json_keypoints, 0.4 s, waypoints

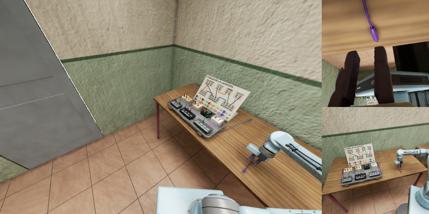R 331 -350 68, -24 31 -92, -78 -63 -1, 20. Base. Camera 25 189 739, 76 5 -65, 6 -100 0
{"arm": {"points": [360.1, -387.5, 177.7, 346.7, -337.3, 67.7, 315.5, -362.4, 67.4]}, "base": [0.0, 0.0, 0.000]}

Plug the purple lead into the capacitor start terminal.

{"arm": {"points": [356.3, -389.1, 161.9, 342.8, -339.5, 51.6, 311.6, -364.6, 51.4]}}
